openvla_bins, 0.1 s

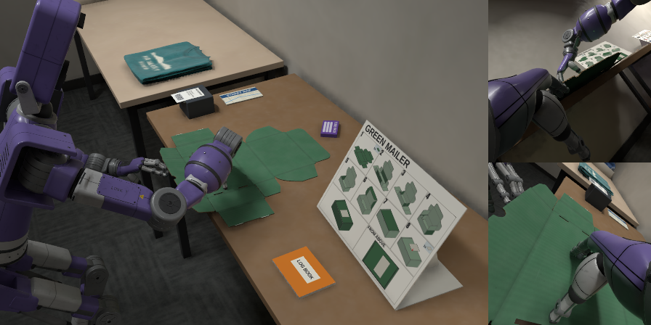R -75 42 1735, 7 81 59, -25 -55 79, 96, tips 15 -12 123, 21 106 124, 3 108 125, -13 107 122. L -296 70 1806, 79 57 23, -59 60 55, 96, tips 15 12 123, 21 -106 124, 4 -106 125, -12 -103 122. Base. Camera 1818, -7 -82 -57

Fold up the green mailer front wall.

128 128 128 128 128 128 255 128 128 128 128 128 128 129 128 128 128 128 128 130 122 125 129 125 132 255 128 128 128 128 128 128 128 128 128 128 127 128 128 128 128
